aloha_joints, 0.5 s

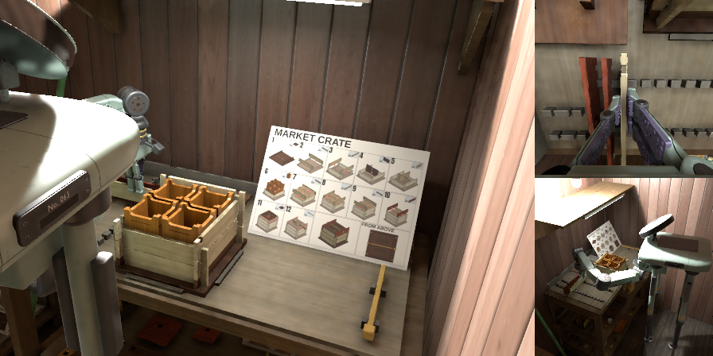R joints -62 102 78 101 76 100 57, 710 86 88, 0 0 -100, -99 15 0, 8. Torso joints 603. Base. Camera -379 -470 663, 90 15 -41, 19 -98 6
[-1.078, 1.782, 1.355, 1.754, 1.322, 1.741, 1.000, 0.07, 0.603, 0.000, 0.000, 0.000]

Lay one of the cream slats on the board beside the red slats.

[-1.083, 1.770, 1.368, 1.767, 1.336, 1.729, 0.997, 0.00, 0.603, 0.000, 0.000, 0.000]
